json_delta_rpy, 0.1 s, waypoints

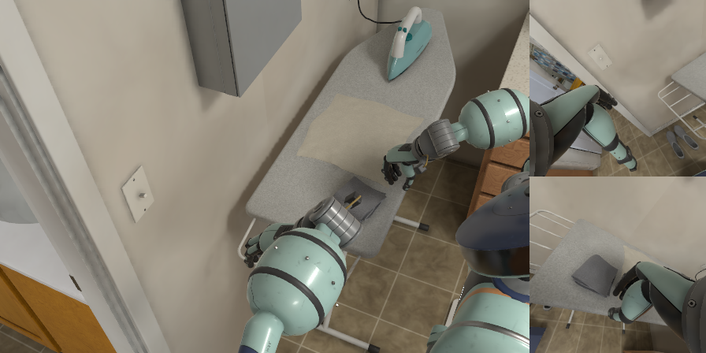R 346 -409 972, -9 2 -100, 95 -31 -9, 24, tips 15 27 124, 21 66 125, 4 67 125, -13 67 122. L 427 53 1191, 0 0 -100, -100 0 0, 96, tips 15 12 123, 21 -106 124, 4 -106 125, -13 -107 122. Camera 117 577 2097, 36 -57 -74, -89 -45 -8

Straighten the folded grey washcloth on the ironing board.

{"right": {"position": {"x": 2.4, "y": -45.9, "z": 36.7}, "rotation": {"roll": -0.8, "pitch": -2.4, "yaw": -9.9}, "thumb": {"thumb_x": -0.1, "thumb_y": 0.1, "thumb_z": 0.0}, "index": {"index_x": 0.0, "index_y": 0.3, "index_z": -0.3}, "ring": {"ring_x": 0.1, "ring_y": -0.5, "ring_z": 0.3}}, "left": {"position": {"x": -0.3, "y": -0.1, "z": 0.7}}}
